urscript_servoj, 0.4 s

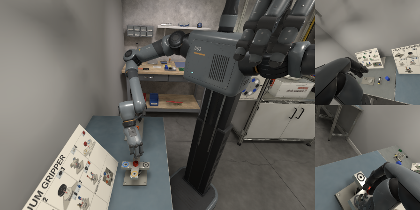R joints 38 62 -77 113 63 -29 -12, 448 -110 111, 0 -1 -100, 31 95 0, 24, tips 17 26 124, 25 67 124, 6 67 125, -13 40 67. L joints 61 101 -16 111 -80 93 -146, 435 256 659, 0 0 -100, -100 0 0, 96, tips 17 13 122, 29 -106 123, 6 -107 125, -18 -107 121. Torso joints 892. Base. Camera 743 333 700, -59 -62 -51, -74 67 4
servoj([0.6698, 1.0892, -1.3422, 1.9792, 1.0928, -0.5130, -0.2144]) # right
rq_move(192) # right
set_thumb([0.017, 0.026, 0.124]) # right
set_index([0.025, 0.067, 0.124]) # right
set_middle([0.006, 0.067, 0.125]) # right
set_ring([-0.013, 0.040, 0.067]) # right
servoj([1.0696, 1.7693, -0.2808, 1.9334, -1.3960, 1.6238, -2.5426]) # left
rq_move(0) # left
set_thumb([0.017, 0.013, 0.122]) # left
set_index([0.029, -0.106, 0.123]) # left
set_middle([0.006, -0.107, 0.125]) # left
set_ring([-0.018, -0.107, 0.121]) # left
set_torso([0.892])
set_base([0.000, 0.000, 0.0000])

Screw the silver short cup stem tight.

servoj([0.8772, 0.9551, -1.3465, 1.7250, 1.8396, -0.8962, -1.2971]) # right
rq_move(191) # right
set_ring([-0.013, 0.041, 0.066]) # right
servoj([1.0696, 1.7686, -0.2814, 1.9322, -1.3957, 1.6243, -2.5435]) # left
set_base([0.000, 0.000, -0.0001])
